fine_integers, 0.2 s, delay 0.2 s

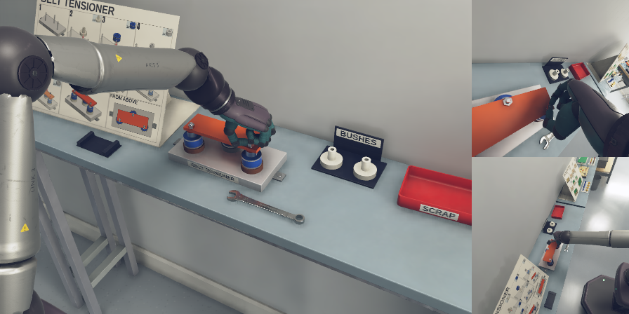R 620 -74 959, -1 0 -100, 64 -76 -1, 2, tips 18 34 106, 19 58 107, 6 43 71, -10 40 63, -21 39 57. Base. Camera -100 -523 1641, 63 43 -64, 52 -85 -6
62010,-7356,95890,-29426,-10755,151,168,1752,3387,10573,1873,5787,10730,613,4322,7083,-993,3975,6300,-2071,3878,5697,0,0,0

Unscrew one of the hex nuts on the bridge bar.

62099,-7362,95848,-23278,-21040,76,0,1866,4386,10070,2054,4694,10232,616,4328,6573,-985,4082,5808,-2068,3957,5317,-1,-7,2
